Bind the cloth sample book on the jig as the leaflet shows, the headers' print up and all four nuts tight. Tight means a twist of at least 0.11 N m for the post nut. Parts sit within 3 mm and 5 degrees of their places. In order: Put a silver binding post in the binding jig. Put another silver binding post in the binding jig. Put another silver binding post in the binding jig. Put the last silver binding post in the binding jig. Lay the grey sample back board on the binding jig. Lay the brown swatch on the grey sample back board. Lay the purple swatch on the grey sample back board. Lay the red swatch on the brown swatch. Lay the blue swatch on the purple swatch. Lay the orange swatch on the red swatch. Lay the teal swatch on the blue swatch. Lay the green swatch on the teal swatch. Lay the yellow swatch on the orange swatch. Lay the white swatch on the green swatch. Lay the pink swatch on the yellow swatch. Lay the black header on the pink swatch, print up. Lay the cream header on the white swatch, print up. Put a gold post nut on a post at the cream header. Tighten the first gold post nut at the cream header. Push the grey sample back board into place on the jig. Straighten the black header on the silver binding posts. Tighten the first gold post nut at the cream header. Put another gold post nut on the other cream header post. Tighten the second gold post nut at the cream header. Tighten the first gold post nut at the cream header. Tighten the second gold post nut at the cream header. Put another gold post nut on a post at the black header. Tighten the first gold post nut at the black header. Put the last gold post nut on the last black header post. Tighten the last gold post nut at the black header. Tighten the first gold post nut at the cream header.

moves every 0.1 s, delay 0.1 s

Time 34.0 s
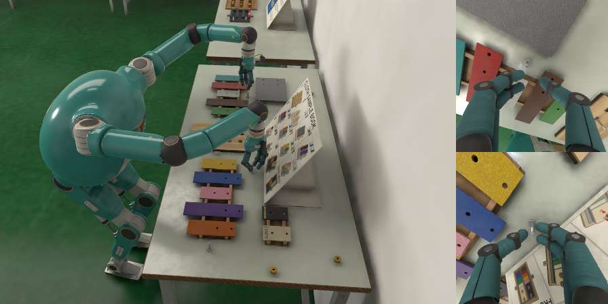C540 R521733507500600500576500566012t500485645i512514646m488514646e457686470 L520722636500600500535500406024t500521646i512480646m488480646e458679675

hold
hold
hold
hold
R500500501 L500503500t500498499
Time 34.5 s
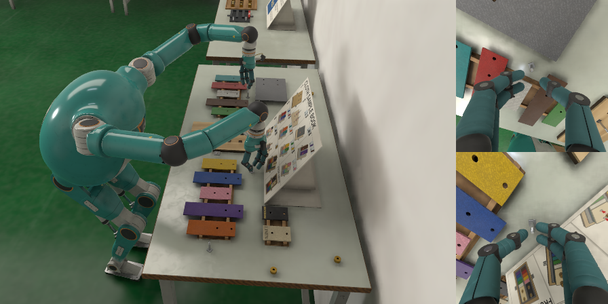C540 R521732507500600500576500566012t500485645i512514646m488514646e457686470 L520722639500600500535500406024t500521646i512480646m488480646e457679676

L500506500t500495498i500503499m500503499
R499500501 L500507500t500495500i500504500m500504500
R499500501 L500507500
L500506500i500503501m500503501
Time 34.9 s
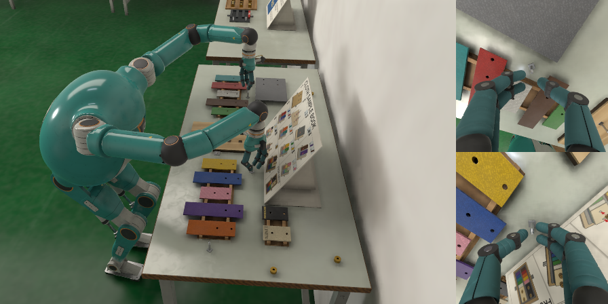C540 R521732507500600500576500566012t500485645i512514646m488514646e457686470 L520725638500600500535500406017t500517645i512483646m488482646e457680676

L500506500t500499500i500501500m500501500
L500508500t500495498i500503499m500504499
L500510500t500499500i500501500m500501500
L500511500t500496499i500503499m500503499
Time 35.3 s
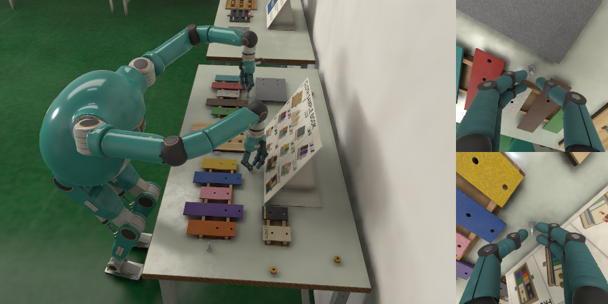C540 R521732507500600500576500566012t500485645i512514646m488514646e457686470 L520728638500600500535500406012t500514644i512485646m488485646e457680676

L500511500t500496499i500504499m500504499
L500509500t500502501i500500501m500500501
L500505500m500499501
L500502500i500498501m500498501
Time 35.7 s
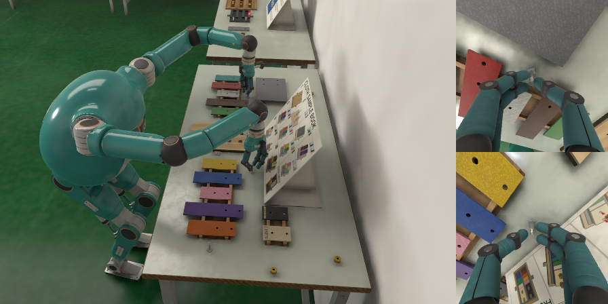C540 R521733507500600500576500566012t500485645i512514646m488514646e457686470 L520732638500600500535500406008t500513645i512487646m488487646e456681677

hold
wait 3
Rt500504500i500496500m500496500 Lt500495500i500505500m500505500
hold
Rt500504500i500496500m500496500 Lt500495500i500505500m500505500
